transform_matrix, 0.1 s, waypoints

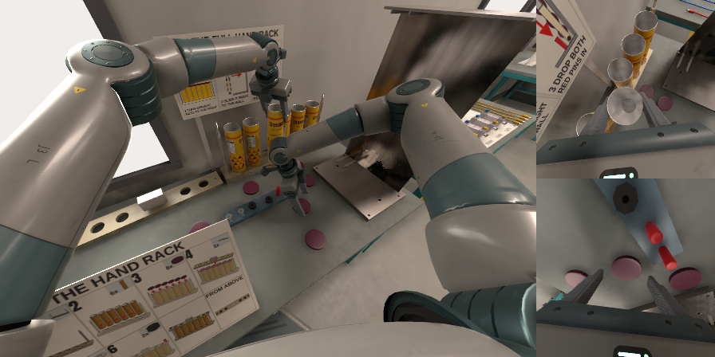R 512 -241 37, -18 -36 -91, 89 -45 0, 102. L 776 -189 271, 33 -27 -90, -62 -79 1, 62. Base. Camera 135 -19 624, 66 -14 -73, -21 -98 0
right matrix: 0.412 0.893 -0.181 0.512 0.816 -0.450 -0.364 -0.241 -0.406 0.002 -0.914 0.037; gripper: 0.102
left matrix: 0.714 -0.616 0.332 0.776 -0.554 -0.788 -0.270 -0.189 0.427 0.009 -0.904 0.271; gripper: 0.062
base: 0.000 0.000 0.000

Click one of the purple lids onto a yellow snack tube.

right matrix: 0.412 0.893 -0.181 0.512 0.816 -0.450 -0.364 -0.241 -0.407 0.002 -0.913 0.037
left matrix: 0.713 -0.610 0.345 0.822 -0.547 -0.792 -0.270 -0.173 0.438 0.004 -0.899 0.255; gripper: 0.053
